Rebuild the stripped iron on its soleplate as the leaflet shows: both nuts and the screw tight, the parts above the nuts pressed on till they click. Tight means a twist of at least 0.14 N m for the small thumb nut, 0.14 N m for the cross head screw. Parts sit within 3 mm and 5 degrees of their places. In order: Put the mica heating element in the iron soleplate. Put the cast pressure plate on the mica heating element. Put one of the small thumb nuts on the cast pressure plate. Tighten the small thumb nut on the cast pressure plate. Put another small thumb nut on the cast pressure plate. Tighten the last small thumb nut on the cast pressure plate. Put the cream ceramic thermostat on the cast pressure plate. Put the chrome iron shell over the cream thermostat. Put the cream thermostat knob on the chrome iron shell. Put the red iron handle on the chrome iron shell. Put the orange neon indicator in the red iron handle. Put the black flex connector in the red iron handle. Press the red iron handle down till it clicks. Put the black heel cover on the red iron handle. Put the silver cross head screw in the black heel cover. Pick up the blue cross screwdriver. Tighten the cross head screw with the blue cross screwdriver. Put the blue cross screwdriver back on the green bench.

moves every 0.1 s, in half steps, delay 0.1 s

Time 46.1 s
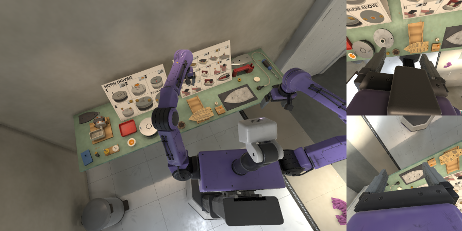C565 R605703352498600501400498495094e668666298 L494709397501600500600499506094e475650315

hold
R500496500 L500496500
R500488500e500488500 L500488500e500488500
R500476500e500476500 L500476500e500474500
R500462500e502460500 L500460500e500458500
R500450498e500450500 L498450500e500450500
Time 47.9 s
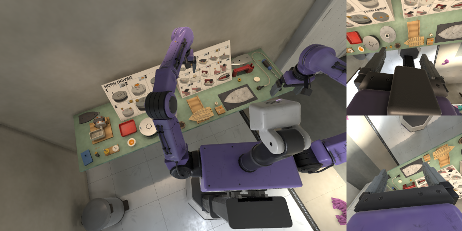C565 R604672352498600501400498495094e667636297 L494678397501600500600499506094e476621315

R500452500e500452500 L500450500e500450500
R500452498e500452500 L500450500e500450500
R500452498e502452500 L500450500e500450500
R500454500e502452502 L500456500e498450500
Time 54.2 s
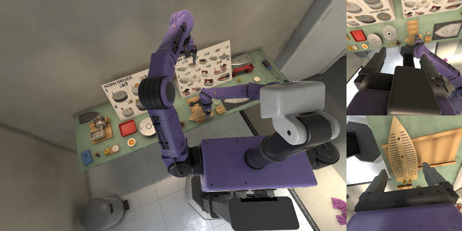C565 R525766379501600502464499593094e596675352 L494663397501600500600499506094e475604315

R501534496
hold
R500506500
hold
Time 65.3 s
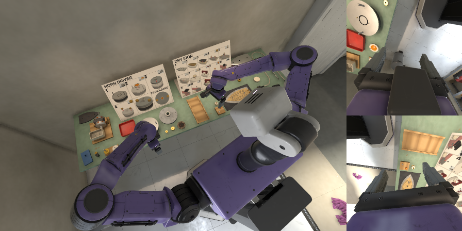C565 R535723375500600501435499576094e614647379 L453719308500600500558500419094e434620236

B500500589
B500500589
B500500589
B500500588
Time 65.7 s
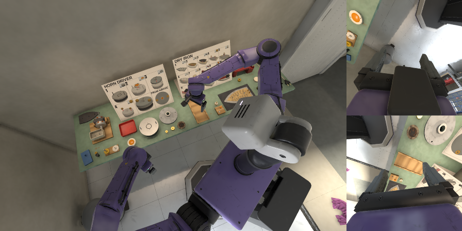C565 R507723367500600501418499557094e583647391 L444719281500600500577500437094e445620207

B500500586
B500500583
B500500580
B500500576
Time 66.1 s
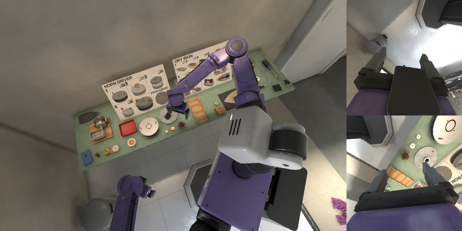C565 R480723351500600501405499532094e550647395 L443719251501600500592500460094e461620182

B500500572
B500500567
B500500562
L500498502 B500500556
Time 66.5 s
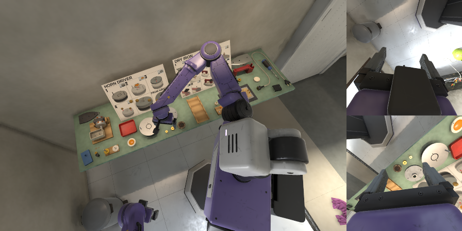C565 R463723334499600501401499512094e522647391 L448719228500600500598500480094e480620165

B500500550
B500500544
R502500502 B500500538
L500500502500502500500 B500500531
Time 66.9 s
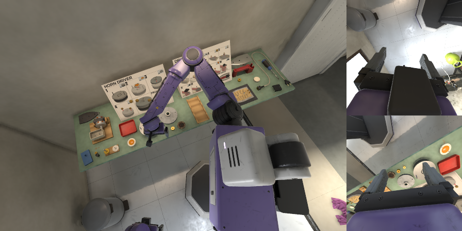C565 R453723320499600501400499497094e503647386 L454719213500600500600500495094e495620156

B500500523
B500500516
R502500502 L500500502 B500500509
B502500503
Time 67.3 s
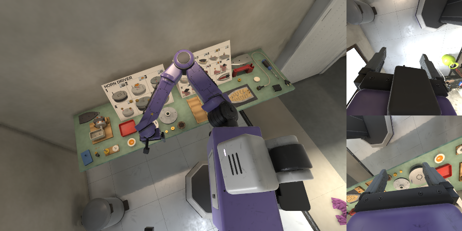C565 R449723313499600501401499490094e494647382 L457719206500600500600500502094e503620152

R502500502500502500500 B508500499
B517500499
B527500500
R492502499500500500500 B536500500
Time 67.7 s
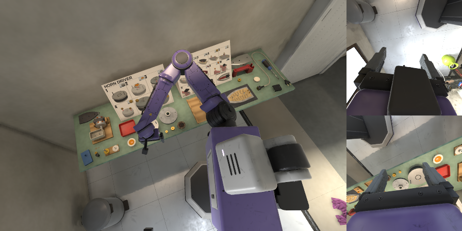C565 R447723312498600501401499490094e491647382 L455719206500600500600500502094e500620152

B545500500
R494502499 B552500500
B558500500
B563500500
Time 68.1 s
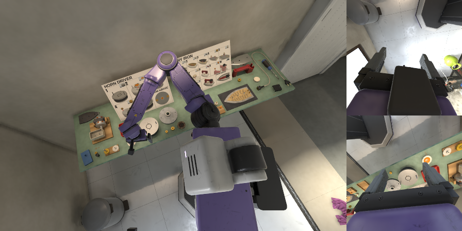C565 R429723312498600501401498490094e473647381 L437719206500600500600500502094e483620151

B568500500
B572500500
B574500500
B574500500
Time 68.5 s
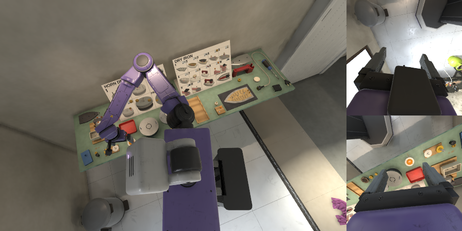C565 R401723312498600501401498490094e446647381 L410719205500600500600500502094e455620151

B573500500
B571500500
B568500500
B563500500
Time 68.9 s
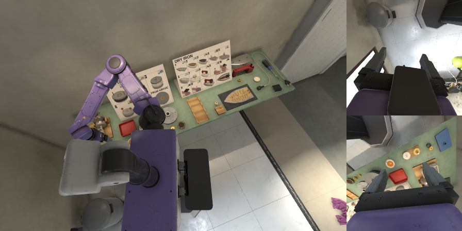C565 R371724311499600501401499490094e416647380 L379719205501600500600499502094e425620151

B558500501
B551500501
L504498501 B544500500
B535500500
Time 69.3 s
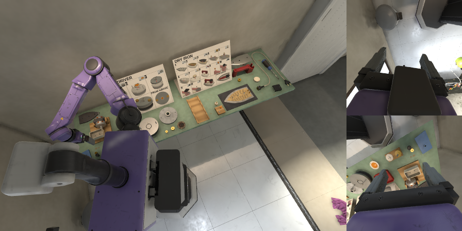C565 R346724310499600501401499490094e391647380 L355719204501600500600499502094e401620150

B527500500
B517500500
B508500500
hold
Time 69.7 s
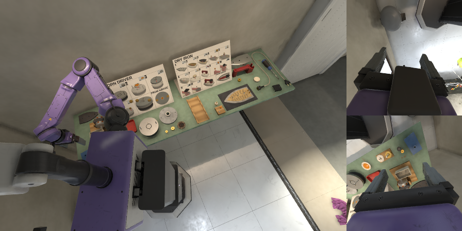C565 R334724310499600501401499490094e379647380 L343719204501600500600499502094e389620150

hold
R504498501
hold
hold
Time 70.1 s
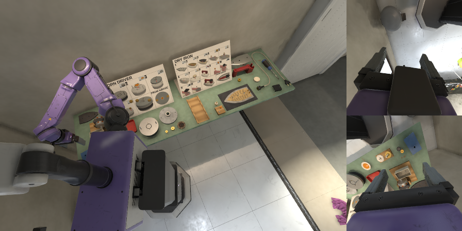C565 R335723310498600501401498490094e379647380 L343719204500600500600500502094e388620150

hold
hold
hold
B500500496
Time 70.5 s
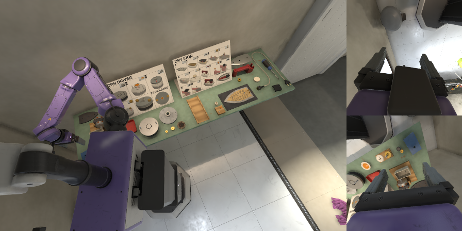C565 R334723310499600501401499490094e379647380 L343719204501600500600499502094e389620150

B500500483
B500500464
R501500504 L499500504 B500500448
B500500439
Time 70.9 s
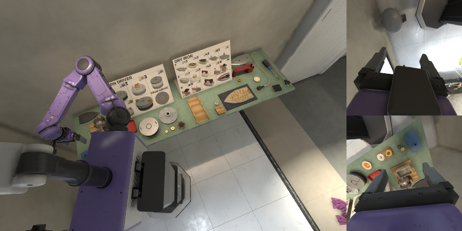C565 R337723315499600501400499494094e385647382 L340719208500600500600500498094e384620152

B500500439
B500500448
B500500464
B500500483
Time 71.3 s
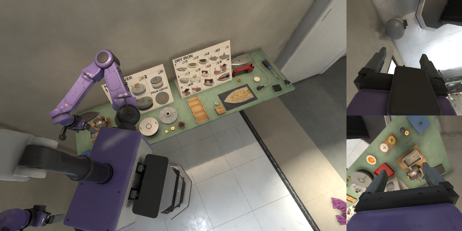C565 R346723330499600501400499509094e406647390 L334719224500600500599499483094e366620163

R499500496
R499500496 L499500496
R498500498
hold
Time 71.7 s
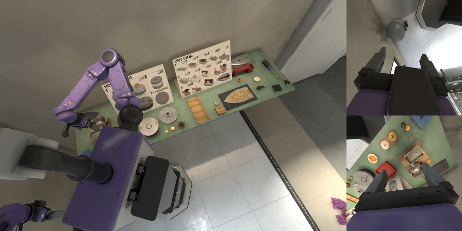C565 R350723334499600501401499514094e410647390 L332719228501600500598499478094e363620165

hold
hold
hold
R491506509500520500495 L502510525500492500460
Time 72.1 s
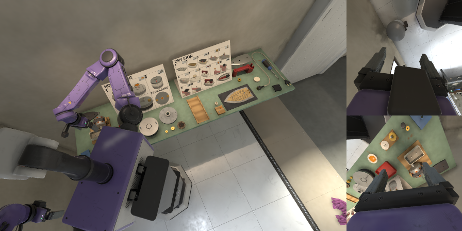C565 R349723334499600501401499514094e410647390 L332719228500600500598500478094e364620165

R481512517500542500500 L504522553500482500460
R469516528500576500500 L508540590500470500460
R465516533500600500500 L511552615500462500467e439492634
R462514535500616500500 L514560630500456500500e440502651
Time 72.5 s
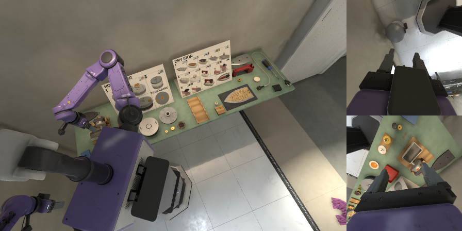C565 R347725336499600502406499535089e409648390 L333722236500600500599500487052e359618174

R463514533500620502500 L516564632502454500500
R463514531500622502500 L516564632502454500500
R463514529500622502500 L514566632504454501500
R463514531500622500500 L514564636504454501500
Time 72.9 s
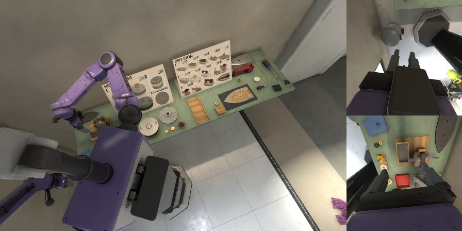C565 R340728344500600501462499593089e407650390 L335735261501600499598499518028e349619202

R463514531500622500500 L514564634502454500500e495556635
R463514533500622500500 L514564634502456500500
R461512530502622502500 L514564634502456500500
R461512530502622500500 L514562632504456501500e514582607
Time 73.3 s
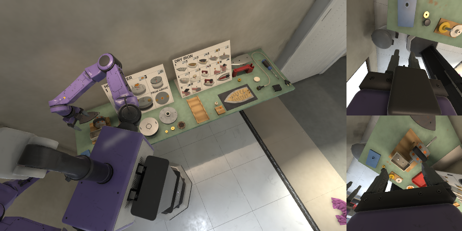C565 R335731350502600500536499593089e404653389 L337746285501600499590499544028e347628227

R463512531500622500500 L515560626502456502500e508594582
R463514531500622500500 L512554607502462502500e499598557
R465516529500622500500 L508550582502468502500e496592538
R465516529502622500500 L504542551504480501500e497566520
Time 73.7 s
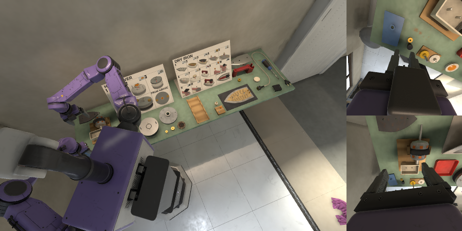C565 R329733354502600499590498543089e401656388 L339757306501600499576500565028e349644244

R467518529502622500500 L503534523e495546507
R469520530502622502500 L499520506e496524501
R473524530500622502500 Le498508500
R475526531500622502500
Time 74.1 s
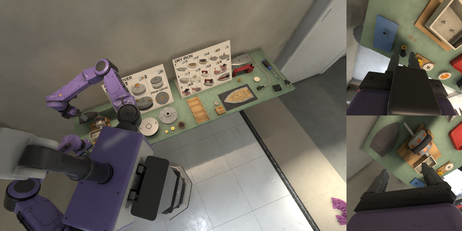C565 R323736358501600499595499469089e398659387 L339762311501600501572499570028e348654246

R477530531500620500500
R479534531500608500500
R478542535500590500500
R477556543500556500500
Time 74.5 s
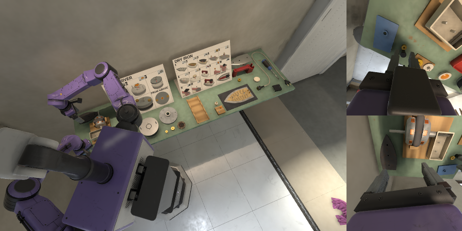C565 R319742363500600498552498415089e395663386 L339762311500600501572499570028e348654246

R472566552500526500500
R471570556
R474564553
R480548537
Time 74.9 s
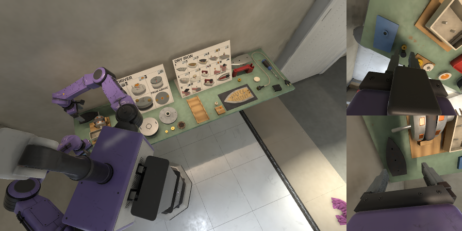C565 R313753371501600498535498406089e391668383 L339762311500600501572499570028e348654246

R488532524
R492514511
R499506506
hold
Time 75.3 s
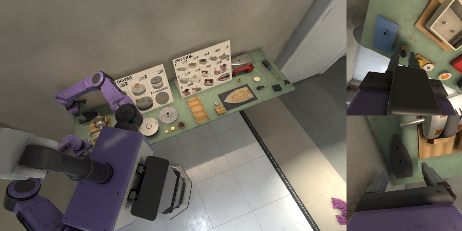C565 R311759376500600498536498407089e388673380 L339762310500600501572499570028e348654246

hold
hold
R497520504502500502500
R497542508
R498566512
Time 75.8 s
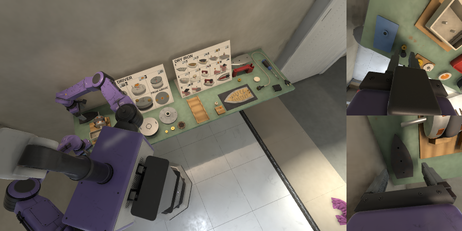C565 R311760376500600498536499407089e388673380 L339762310500600501572499570028e348654246

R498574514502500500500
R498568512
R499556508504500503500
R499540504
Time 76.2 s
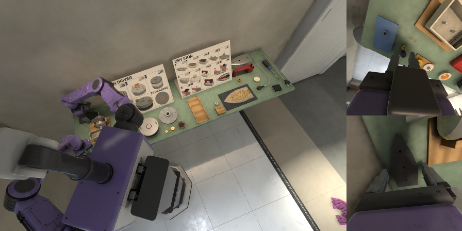C565 R311773379499600499536500407089e385680376 L339762311500600501572499570028e348654246

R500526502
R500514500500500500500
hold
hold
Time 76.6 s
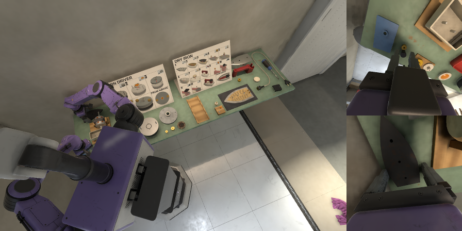C565 R310778379499600500536501407089e384683374 L339762311500600501572499570028e348654246

hold
hold
R500474498
R504450501500498500500
R519440511500490500500
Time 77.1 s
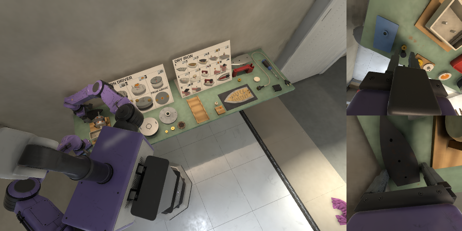C565 R311777379499600500536501407089e384683374 L339762311501600501572499570028e348654246

R535456520500482500500e544474543
R539488522500480500500
R528516516500482500500
R515538508
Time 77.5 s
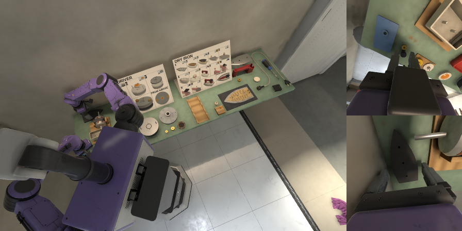C565 R315769382498600500544501410089e391678381 L339762310500600501572499570028e348654246

R506542503
R502538500
R500530500
hold
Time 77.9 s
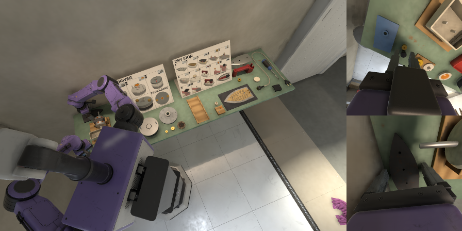C565 R317776383499600500548501412089e391681380 L339762310501600501572499570028e348654246

R500508500
hold
hold
hold
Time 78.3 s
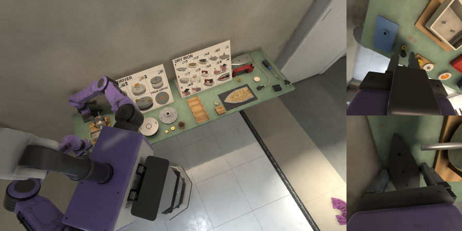C565 R317778383499600500548501412089e390682379 L339762310500600501572499570028e348654246

R500500500500500500460
R500500500500500500460
R500500500500500500460
R500500500500500500490
R500500500500500500490
R500500500500500500490
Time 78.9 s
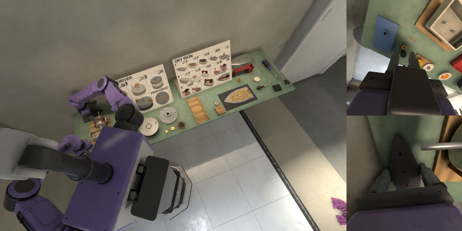C565 R317778383499600500548501412080e390682379 L339762310500600501572499570028e348654246

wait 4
R500484500
R500468500
R500454500
R500452498
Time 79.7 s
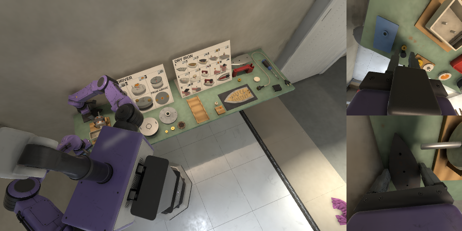C565 R317776383499600500548501412080e391681380 L339763311501600501572499570028e348654246

R502458498
R500470498
R500482500
hold
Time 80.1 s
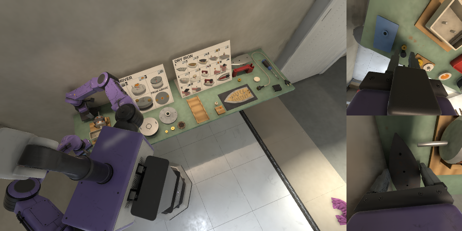C565 R317770383499600500548501412080e392677382 L339762311501600501572499570028e348654246

hold
hold
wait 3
R501494496
hold
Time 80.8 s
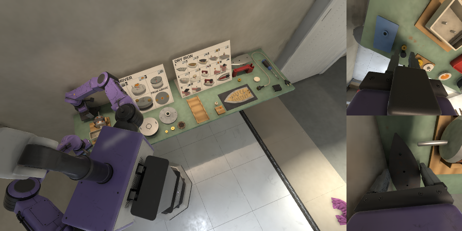C565 R317769383499600500548501412080e392677382 L339762311501600501572499570028e348654246

hold
hold
L500524500e492532497
L500548502e489560494
Re502496500 L498564502e489578492
